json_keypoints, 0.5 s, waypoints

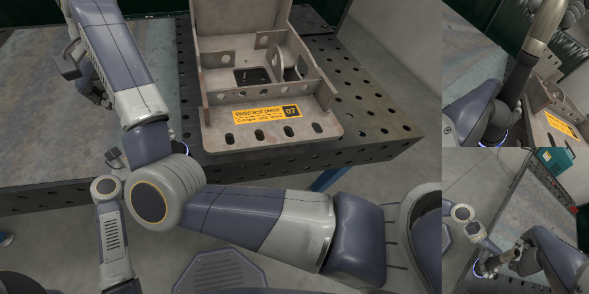R 477 170 303, 6 -31 -95, 19 94 -29, 11, tips 15 29 125, 16 65 125, 6 44 69, -10 41 62, -21 40 56. L 499 84 142, 33 -92 -22, -94 -34 0, 0, tips 16 -40 121, 21 -54 123, 5 -55 119, -12 -70 120, -27 -87 110. Head -9 56. Camera 102 -10 641, 55 -9 -83, -15 -99 0
{"right": {"points": [469.9, 207.4, 416.9, 474.5, 155.9, 307.6, 480.3, 184.8, 298.5], "thumb": [14.5, 28.8, 124.7], "index": [15.7, 65.3, 125.2], "middle": [6.2, 44.0, 69.1], "ring": [-9.7, 41.0, 62.0], "little": [-21.0, 40.1, 56.0]}, "left": {"points": [459.2, 194.1, 168.2, 489.5, 80.6, 141.8, 508.3, 87.4, 141.7], "thumb": [16.2, -39.7, 120.7], "index": [21.1, -53.8, 122.8], "middle": [5.1, -54.9, 119.3], "ring": [-11.8, -70.0, 119.7], "little": [-27.1, -86.8, 109.9]}, "head": [-0.154, 0.982]}

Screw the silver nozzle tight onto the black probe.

{"right": {"points": [469.9, 207.7, 416.3, 474.1, 154.4, 307.5, 480.6, 186.8, 297.3], "thumb": [4.2, 27.9, 124.2], "index": [26.4, 67.4, 125.3], "middle": [6.1, 44.0, 68.6], "ring": [-9.7, 41.0, 62.1], "little": [-20.6, 40.2, 56.0]}, "left": {"points": [460.1, 195.0, 167.0, 490.3, 81.5, 140.0, 509.1, 88.3, 140.0], "thumb": [16.2, -62.8, 110.7], "index": [20.9, -46.3, 120.1], "middle": [5.0, -49.5, 115.9], "ring": [-11.9, -63.2, 118.0], "little": [-27.2, -87.8, 110.0]}}
